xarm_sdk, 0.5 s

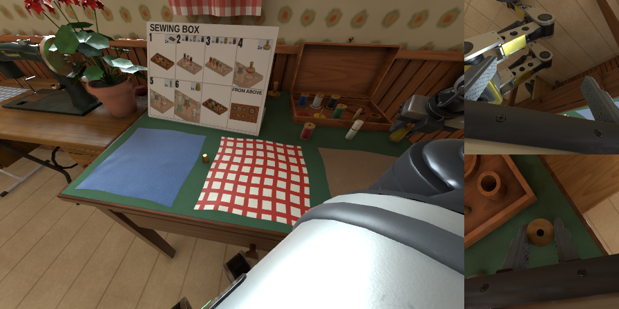R 119 -678 825, 21 -48 -85, -91 -40 0, 29. L 191 334 893, -8 -36 -93, 97 -23 0, 110. Base. Head -35 46. Camera 106 -46 1106, 57 -40 -72, -57 -82 0
right.set_servo_cartesian([118.7, -678.0, 824.8, 180.0, -31.7, -66.2])
right.set_gripper_position(224)
left.set_servo_cartesian([190.7, 334.0, 893.2, 179.8, 22.0, 76.4])
left.set_gripper_position(850)
base.move(0.0, 0.0, 0.0)
head.move(-35.1, 46.0)

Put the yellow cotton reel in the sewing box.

right.set_servo_cartesian([155.9, -677.8, 881.0, 180.0, -31.7, -61.8])
right.set_gripper_position(193)
